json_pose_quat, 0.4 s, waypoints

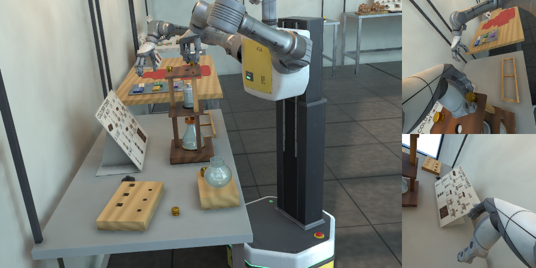R 441 -520 315, 0 0 -100, 92 39 0, 89, tips 10 -1 133, 26 104 135, 7 104 135, -11 44 71. L 357 -149 409, 0 0 -100, -26 97 0, 28, tips 15 -29 134, 25 -73 135, 6 -73 135, -11 -44 69. Base. Camera 1101 1451 727, -40 -85 -35, -89 45 -7
{"right": {"position": [0.441, -0.520, 0.315], "rotation": [0.000, -0.553, -0.833, -0.001], "gripper": 0.089, "thumb": [0.010, -0.001, 0.133], "index": [0.026, 0.104, 0.135], "middle": [0.007, 0.104, 0.135], "ring": [-0.011, 0.044, 0.071]}, "left": {"position": [0.357, -0.149, 0.409], "rotation": [0.001, 0.131, -0.991, 0.000], "gripper": 0.028, "thumb": [0.015, -0.029, 0.134], "index": [0.025, -0.073, 0.135], "middle": [0.006, -0.073, 0.135], "ring": [-0.011, -0.044, 0.069]}, "base": [0.000, 0.000, 0.000]}

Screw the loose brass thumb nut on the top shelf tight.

{"right": {"rotation": [0.000, -0.553, -0.833, 0.000]}, "left": {"rotation": [0.001, 0.151, -0.989, -0.001], "gripper": 0.024, "thumb": [0.015, -0.031, 0.134], "index": [0.025, -0.070, 0.135], "middle": [0.006, -0.070, 0.135], "ring": [-0.011, -0.043, 0.071]}}
